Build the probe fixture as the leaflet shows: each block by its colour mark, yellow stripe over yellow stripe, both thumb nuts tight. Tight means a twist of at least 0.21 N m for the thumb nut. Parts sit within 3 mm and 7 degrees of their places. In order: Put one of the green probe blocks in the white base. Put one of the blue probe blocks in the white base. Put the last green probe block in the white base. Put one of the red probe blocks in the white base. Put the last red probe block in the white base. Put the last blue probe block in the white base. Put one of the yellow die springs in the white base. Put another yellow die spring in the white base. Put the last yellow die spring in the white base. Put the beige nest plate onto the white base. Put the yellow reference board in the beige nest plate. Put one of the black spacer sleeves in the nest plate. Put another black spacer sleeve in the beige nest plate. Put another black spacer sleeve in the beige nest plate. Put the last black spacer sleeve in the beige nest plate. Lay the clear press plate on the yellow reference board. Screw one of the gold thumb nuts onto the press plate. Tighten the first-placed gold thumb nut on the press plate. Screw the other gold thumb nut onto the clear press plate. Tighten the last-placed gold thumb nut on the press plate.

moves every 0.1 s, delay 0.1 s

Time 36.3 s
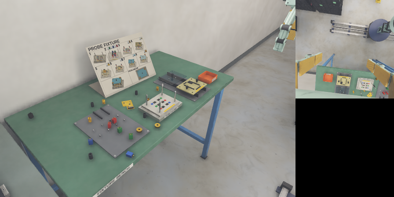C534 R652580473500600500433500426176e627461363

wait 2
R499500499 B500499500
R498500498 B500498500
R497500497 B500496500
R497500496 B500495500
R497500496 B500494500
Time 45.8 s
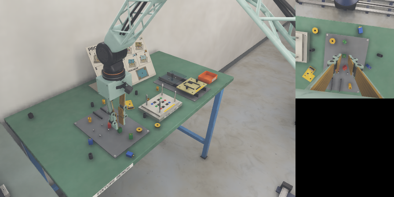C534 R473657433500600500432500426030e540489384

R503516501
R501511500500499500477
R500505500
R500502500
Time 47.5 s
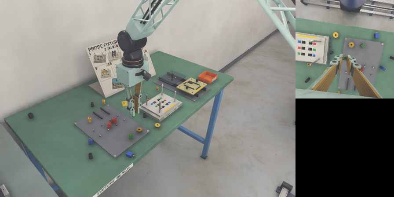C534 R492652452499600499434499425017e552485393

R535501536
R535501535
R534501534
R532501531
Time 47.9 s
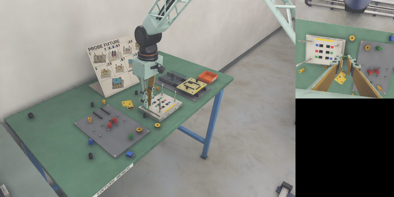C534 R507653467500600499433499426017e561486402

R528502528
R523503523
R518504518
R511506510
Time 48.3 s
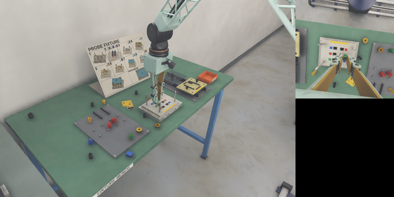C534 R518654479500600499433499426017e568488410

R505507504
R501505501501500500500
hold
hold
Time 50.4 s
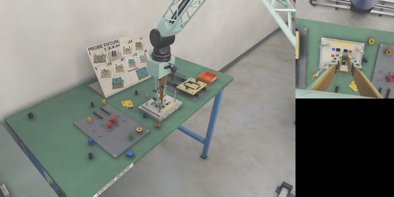C534 R521660481500600500433500425021e568491413

R496479497500501500500
R488476490500504500500
R479483483500505500509
R469493475499507499500
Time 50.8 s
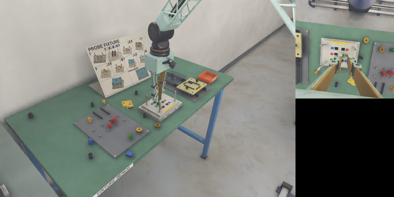C534 R517652478499600500430500428021e569487409

R462499469499508500500
R459502467500509500500
R460502466500509500500
R459502466499509500500
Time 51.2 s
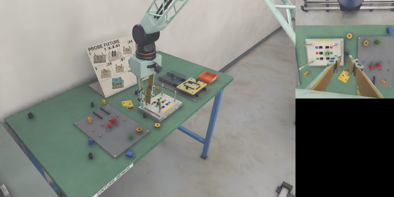C534 R503651466500600500423500436030e560486401

R459503467499508501500
R460502467500508501500
R460502467500509501500
R459502466499509501500
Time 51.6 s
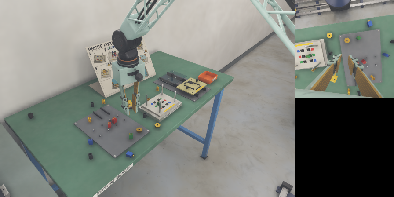C534 R484652450501600501414501448030e549487393

R460502466499508501500
R460502467499508501500
R460502467499509501500
R459502467500509502500
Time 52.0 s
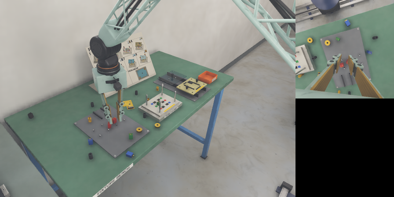C534 R468653437501600500409501459030e539491384

R460503466500508502500
R463502469499508501500
R467502473499507501500
R476505480499505502500
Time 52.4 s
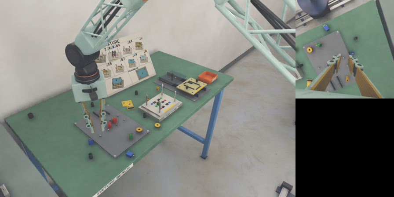C534 R449654421501600500404501473030e529495375

R484507487500503502500
R492510495
R497509497499501501500
R500506499
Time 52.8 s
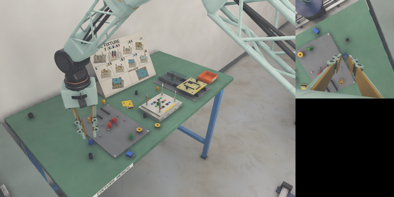C534 R443657416501600501403501477030e524498372

hold
hold
hold
R500509500
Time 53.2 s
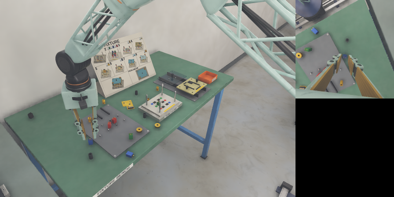C534 R443658416500600500403500477030e524499372

R500516500
R500517500
R500510500500500500477
R500505500
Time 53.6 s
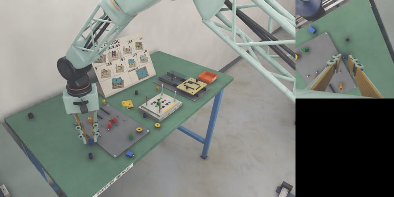C534 R444664416500600500403500477030e522502373

hold
R500501499
hold
hold
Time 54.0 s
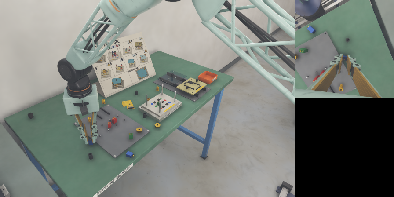C534 R443665415500600500403500477017e522503373

hold
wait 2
R501489501
R504478504
R511469511
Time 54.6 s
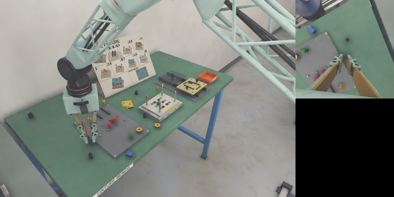C534 R444662416500600500403500477017e522502373

R518470518500499500500
R524477522499495499500
R526485524499491499500
R529491529500490499500
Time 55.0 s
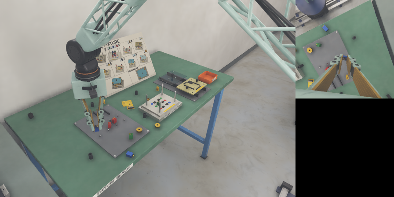C534 R452651424499600500404499472017e531493375

R534490533500491499500
R536489535500491499500
R536490535500491499500
R536489535501492499500
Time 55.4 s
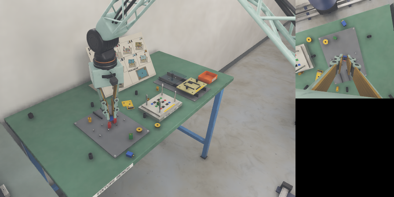C534 R466647438499600499409499458017e540489383

R536489534501492499500
R536490534501491499500
R536489535501491499500
R536488535500492499500
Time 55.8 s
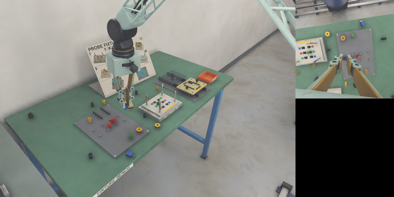C534 R482642453499600500416499446017e550485390

R536489534500492499500
R536490534501492499500
R536490534501491499500
R533491532501489499500
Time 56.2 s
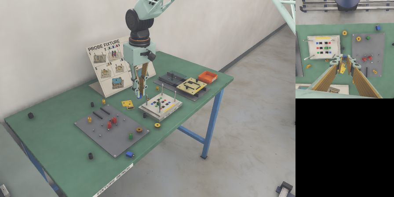C534 R498637468499600499423498436017e561482397

R530495529501487499500
R529506528501491498500
R529519528
R520531520
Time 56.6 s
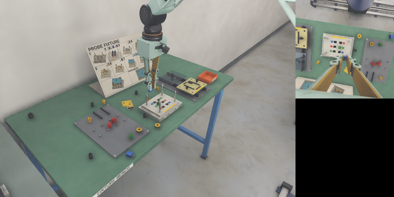C534 R511637481500600499434499425017e568483404

R510536510501500500500
R503533503
R501528501
R500518499
